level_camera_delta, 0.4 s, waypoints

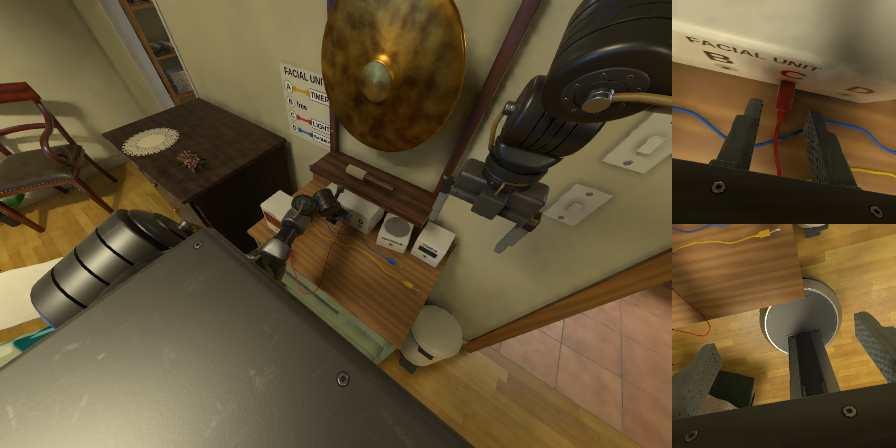R 242 331 252, 0 100 0, 79 0 -61, 110. L 30 718 599, 31 87 39, 79 -1 -61, 36. Base. Camera 797, 0 78 62, 100 0 0

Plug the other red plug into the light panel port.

R500500500 L409463393500451501500 B500500500
